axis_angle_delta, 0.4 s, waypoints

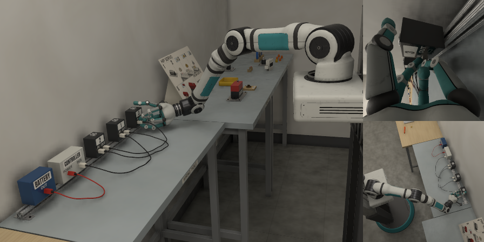R 807 -220 55, 86 49 -16, -43 52 -74, 69, tips 0 -91 146, -9 3 130, 9 12 148, 13 -17 93, -5 -7 145. Base. Camera 179 1300 610, 27 -91 -33, -96 -26 -7

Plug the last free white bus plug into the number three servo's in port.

position: -0.3 0.2 0.0; rotation: -0.44 -0.79 -0.43 0.1; gripper: 5.4; index: 1.8 -1.0 1.4; middle: -0.8 -1.2 -0.7; ring: 0.0 0.0 0.0; little: 0.9 0.9 -0.7
base: 0.0 0.0 0.0
